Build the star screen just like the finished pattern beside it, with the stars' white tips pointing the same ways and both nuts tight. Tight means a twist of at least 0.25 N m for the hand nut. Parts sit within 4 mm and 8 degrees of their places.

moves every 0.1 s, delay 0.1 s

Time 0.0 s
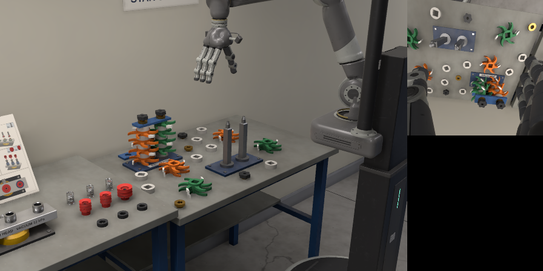C520 R515612736500600500433500425152t500408676i530590678m500590678r470590678e614537742

hold
B495500500
B482500500
B467500499
B457500499
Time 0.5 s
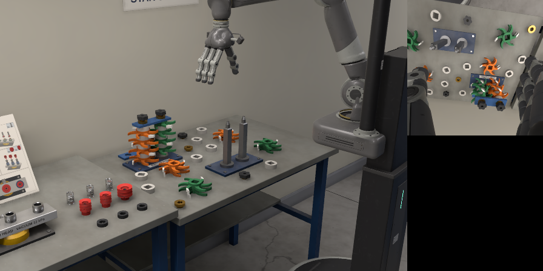C520 R519612734500600500433500425152t500408676i530590678m500590678r470590678e616537740

B456500499
B464500500
B479500500
hold
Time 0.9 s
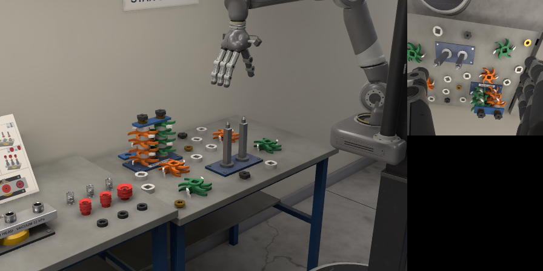C520 R533612721500600500433500425152t500408676i530590678m500590678r470590678e630536728

hold
hold
hold
hold
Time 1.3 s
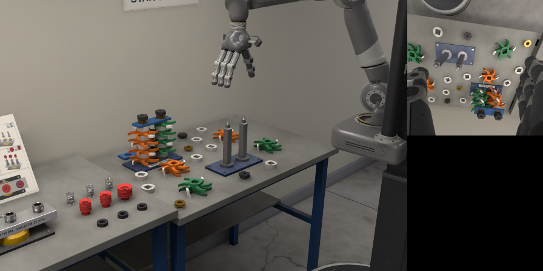C520 R532612722500600500433500426152t500408676i530590678m500590678r470590678e631537727

hold
hold
hold
hold
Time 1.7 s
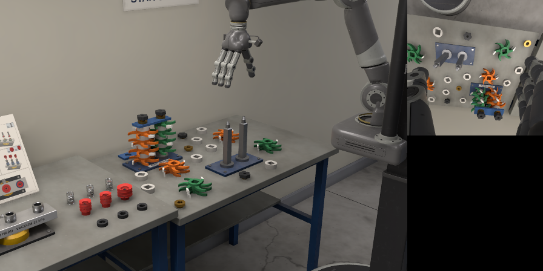C520 R532612722500600500433500425152t500408676i530590678m500590678r470590678e631537727

Ri500506497r500506497
Ri500517492r500517492
Ri500522488r500522488
Ri500523487r500523487
Ri500518488r500518488
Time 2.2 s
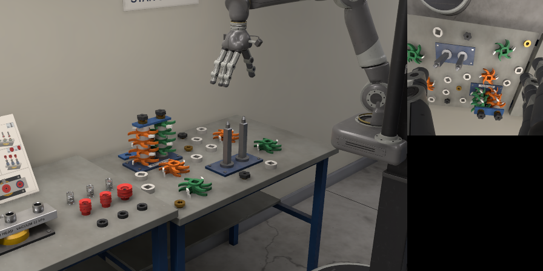C520 R532612722500600500433500425152t500408676i530604672m500590678r470604672e631537727

Ri500514489r500514489
hold
hold
R494505498501497501500t500504500m500496500
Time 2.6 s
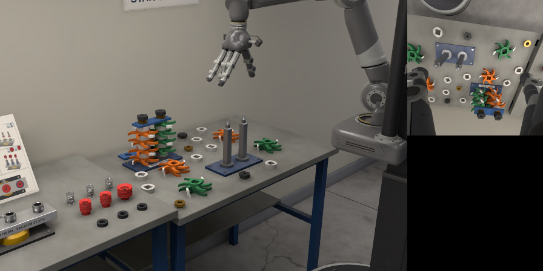C520 R532612722500600500433500425152t500407676i530621660m500590678r470621660e631537727

R487510496502495502500t500512500m500488500
R480515493502492503500
R476519491503490504500t500510499m500490499
R473521490503489506500t500508499m500490499
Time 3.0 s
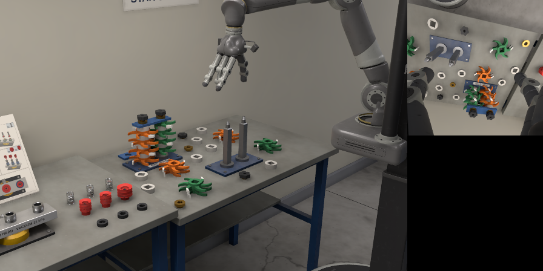C520 R526617719497600502441500420137t500418676i530621660m500579679r470621660e627538727

R470522489503488507500t500508500m500489500
R468524489503488507500t500507500m500488500
R468525489503488507500t500507500m500488500
R468525489502487507500t500507500m500488500
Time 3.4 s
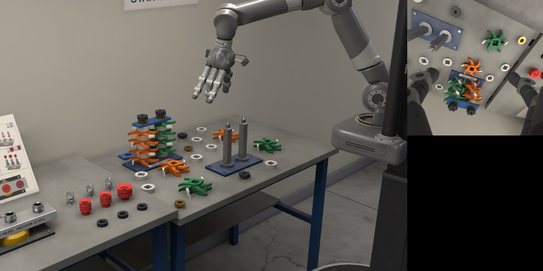C520 R514626716489599506454500411119t500425676i530621660m500568678r470621660e618543728

R468524490502487508500t500507500m500488500
R468524490502486508500t500508500m500488500
R469524489501486508500t500509500m500488500
R468524490501487508500t500510500m500495500
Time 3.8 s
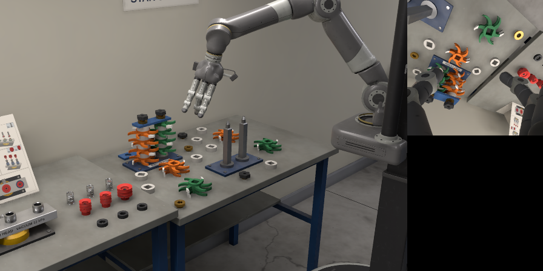C520 R498638710477597505475499403094t500434676i530621660m500552678r470621660e609548729

R468524491501487508500t500510500m500495500
R469524490500487508500t500510500m500496500
R470525490500487508500t500509500
R470525491499486509500t500509500
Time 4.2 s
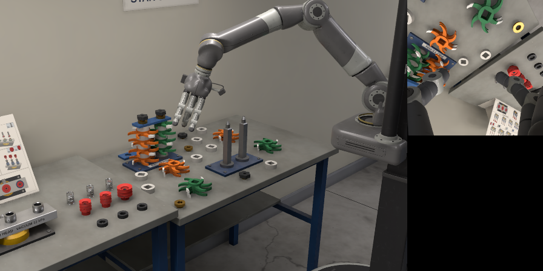C520 R484649706467594501494499400077t500445676i530621660m500545678r470621660e600556730

R470525491499486509500t500501500m500496500
R470526492499487508500t500509499i500501499m500483497r500501499
R471527493498487508500t500505500i500504496m500500501r500504496
R472528493498487508500i500504496m500504501r500504496
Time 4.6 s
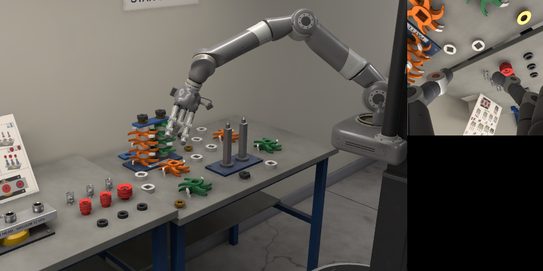C520 R471661701458590492514498401061t500451676i530620661m500536677r470620661e591566733

R474529494498487508500m500509501
R475532494497487508500
R477535495497487508500
R480537497496487508500
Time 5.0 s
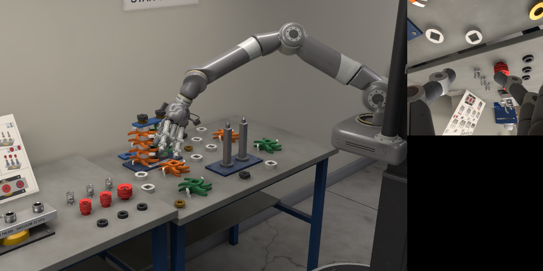C520 R461672698452586482532497405065t500454676i530620661m500543678r470620661e583580739

R483537497496487507500
R486537498496489506500
R489536498497490506500
R493532500497491505500
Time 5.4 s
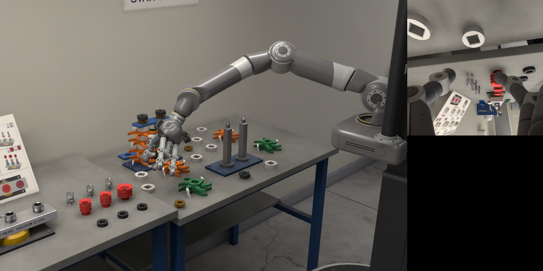C520 R453688696449580468549497413066t500454676i530620661m500543678r470620661e577599746

R496526501497493504500
R498520501498496503500
R499514500498497502500
R500507500
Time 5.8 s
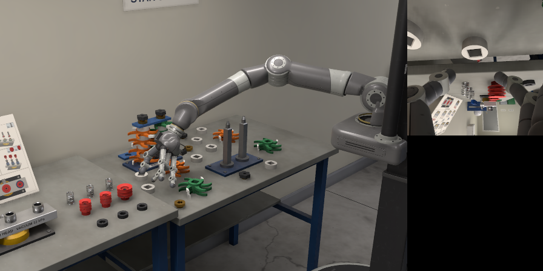C520 R451700696449576460558497419066t500454676i530620661m500543678r470620661e575613750

hold
hold
hold
R499509500
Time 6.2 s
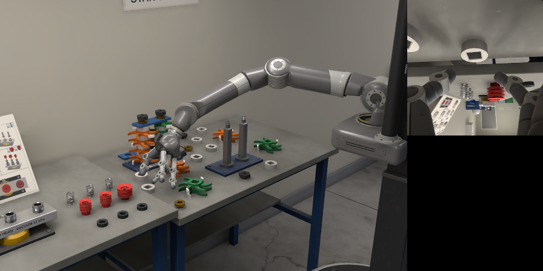C520 R451702696449575459559496420066t500454676i530620661m500543678r470620661e575616751

R499518500
R499522500
R499520501t500505500m500496500
R499515501m500495500
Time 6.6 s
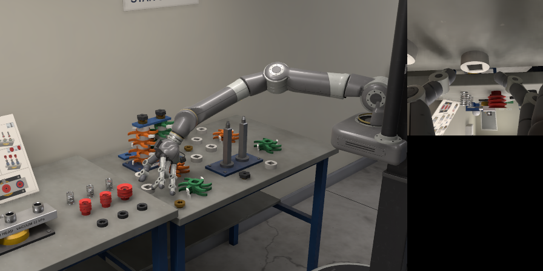C520 R450710696449575459559496420066t500454676i530620661m500543678r470620661e574620750

R499509501t500505500
R500504500t500506500m500495500
R500501500t500506500m500495500
Rt500506499m500495500
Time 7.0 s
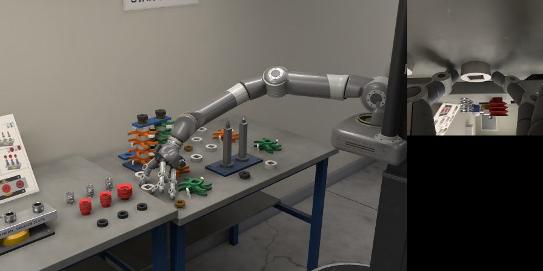C520 R450713696449575459559496420055t500460676i530620661m500538678r470620661e574624749

Rt500506499m500495500
Rt500502500m500499500
R501500500t500505499i500503497m500492498r500503497
Rt500509498i500499500m500485496r500499500
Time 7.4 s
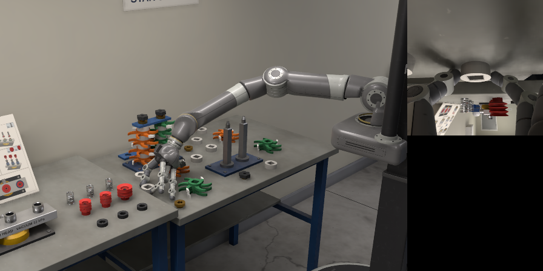C520 R450713696449575459559496420049t500463676i530620661m500536678r470620661e574624749

Rt500512497i500495504m500481495r500495504
R500500501t500512497i500494505r500494505
Rt500513497i500495504r500495504
Ri500496503r500496502
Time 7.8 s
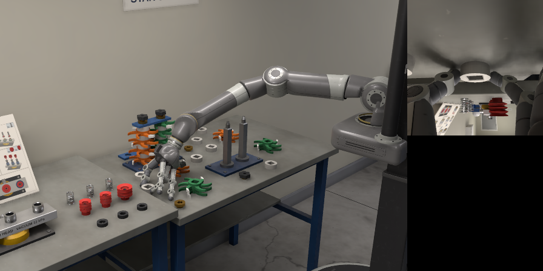C520 R450713696449575459559496420046t500464676i530614666m500534678r470612667e574624749

R501495501i500495503r500497502
R503488503
R510477508
R518470513i500495503r500502499
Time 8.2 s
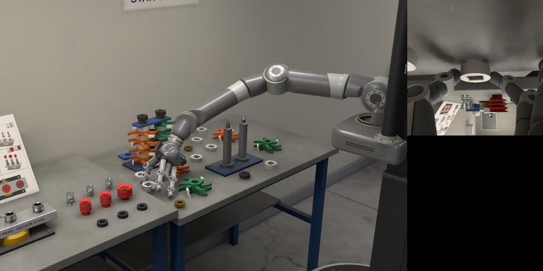C520 R451710697449575459559496419046t500464676i530608670m500534678r470606672e574622751

R525465518i500494504
R530464521
R532464523
R533466523i500499500
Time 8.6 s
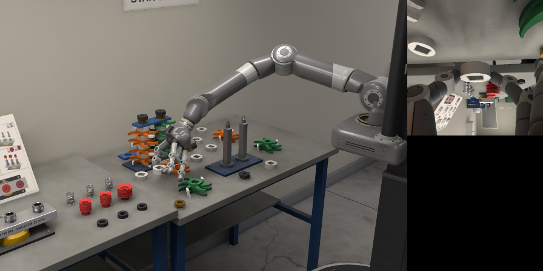C520 R462695706448575459559497419046t500464676i530603673m500534678r470608671e582605762

R533467524
R533467524
R534467525i500498501
R534468525i500496502
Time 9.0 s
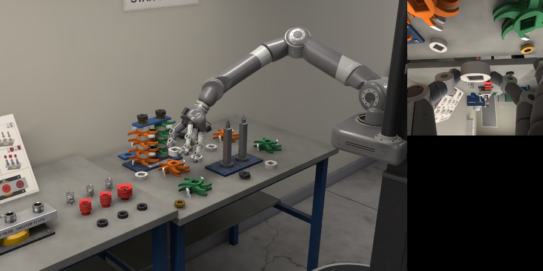C520 R475682715448575459559497419046t500464676i530602673m500534678r470608670e596589773

R535470526
R536472526
R537475527500500499500
R538478529i500498501
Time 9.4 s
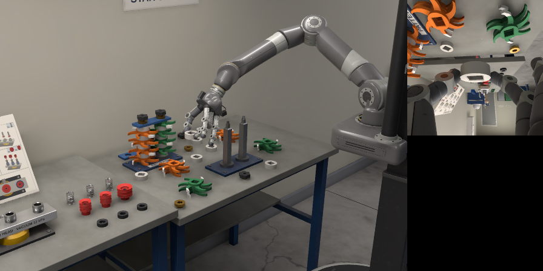C520 R493668728448575460559497419046t500464676i530598675m500534678r470608670e613578782

R540482530500500500500
R541485530499501500500
R541487530
R540488531500501499500
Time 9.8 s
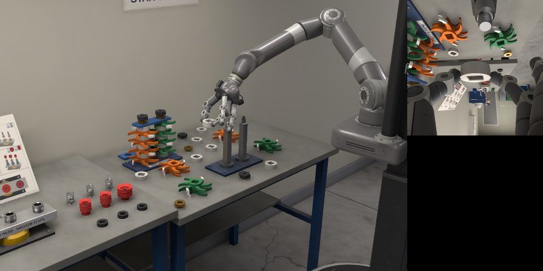C520 R508661740447575461557497418046t500464676i530597676m500534678r470608670e633571789

R541490532500501499500
R541491531500501499500
R542494531500501500500
R541496531500501500500
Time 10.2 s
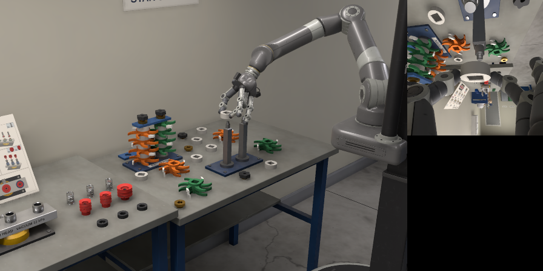C520 R526657754447576462555497417046t500464676i530597676m500534678r470608670e654569793

R537498528499502499500
R530501523
R520505516500500500500
R512507510500500500500
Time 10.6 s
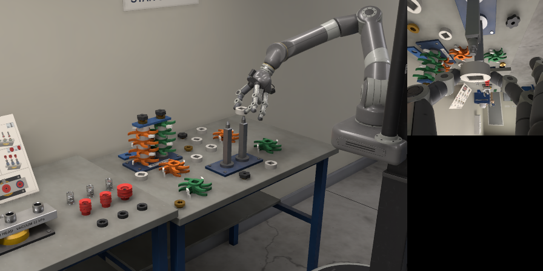C520 R543656766446576464553497415046t500464676i530597676m500534678r470608670e673570795

R505504504
R501501501
hold
hold
R499506501
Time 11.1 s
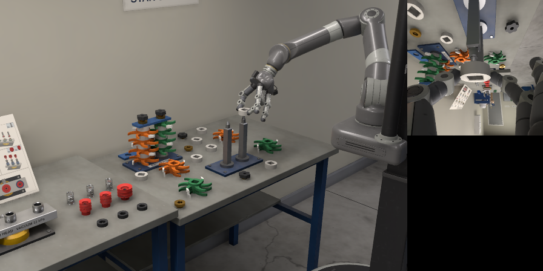C520 R545658768446576464553497415046t500464676i530597676m500534678r470608670e676572795

R499512501500499500500
R499516501
R500517501
R500516500
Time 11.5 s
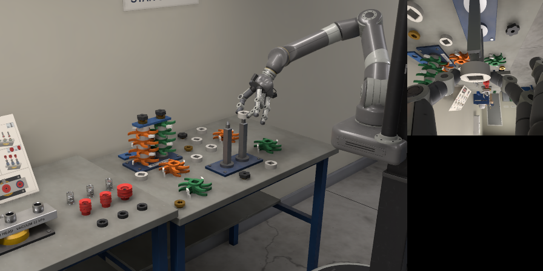C520 R545662769446576463554497416046t500464676i530597676m500534678r470608670e674574797

R500515500
R500518500
R501523500
R500531500
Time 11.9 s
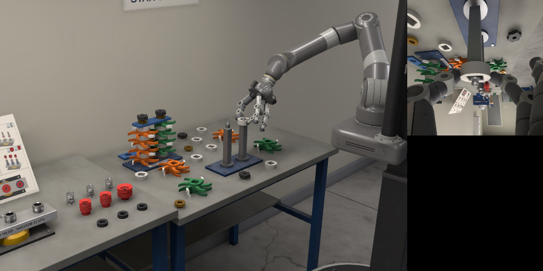C520 R545670769446576463554497416046t500464676i530597676m500534678r470608670e672578799

R500539500
R500543500
R501543500
R501542500
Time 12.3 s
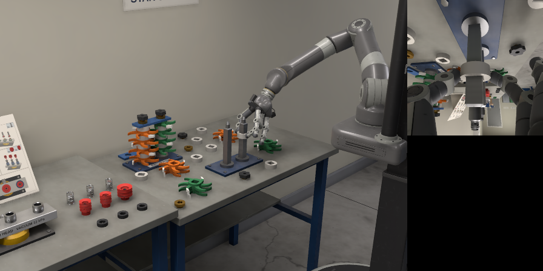C520 R545686769446576463554497416046t500464676i530597676m500534678r470608670e668585804

R501539501
R500532500
R500523500
R501514500
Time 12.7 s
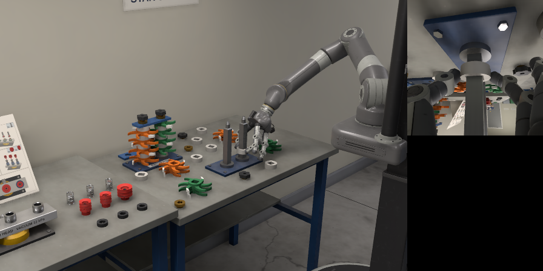C520 R545703769446576463554497416046t500464676i530597676m500534678r470608670e663595808

R501506500500500499500
R500502500
hold
hold
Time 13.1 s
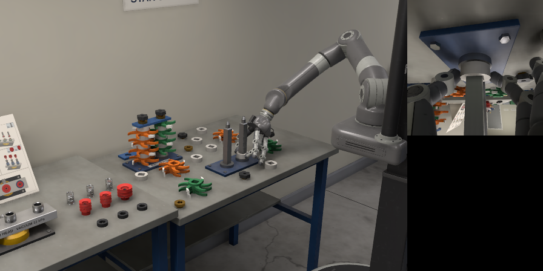C520 R545707769447576463554497416046t500464676i530597676m500534678r470608670e661597808

hold
R500500500t500506499m500491498
Rt500501500m500499500
Rt500498500m500501500
R501498500t500497500m500502500
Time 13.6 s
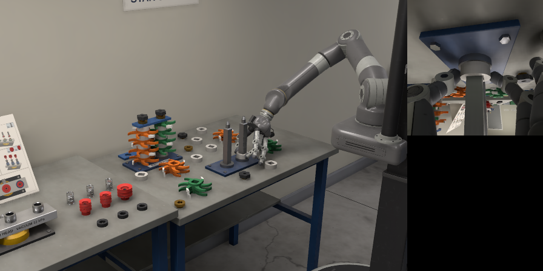C520 R545707769447576463554496416048t500464676i530597676m500535678r470608670e661597808

R501493500t500496500m500503500
R501488501t500493500i500508496m500506500r500505497
R507480507500503500500i500516491m500505500r500509494
R514473515500507500500t500496500i500521487
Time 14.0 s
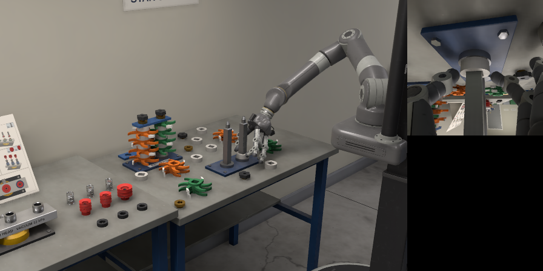C520 R545705769447576463554496416055t500460676i530598675m500538678r470609670e662595808

R524474524501511500500i500517487r500506495
R529481532501515499500i500512490r500509493
R527486535500517499500i500508493r500509493
R521489534500518499500
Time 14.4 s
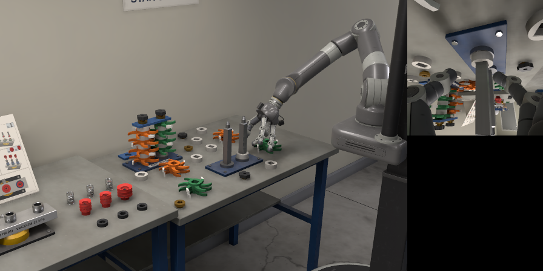C520 R553695777443577471542497409062t500457676i530617663m500541678r470616664e674583802

R515491532500519499500r500503497
R510492531500519499500i500502499r500502498
R506494530500518498500
R502495528501518498500r500504496
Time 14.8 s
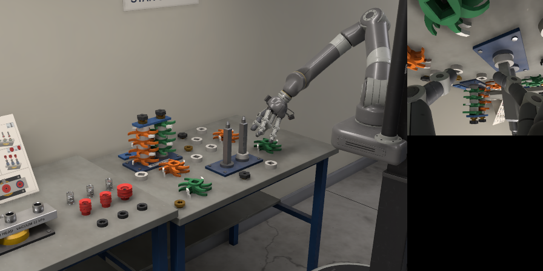C520 R562690794438578490512496401062t500457676i530624657m500541678r470622660e679571794

R498496526501519498500
R495496524500519499500
R493496525500518499500i500502498
R492497525501518498500r500504496
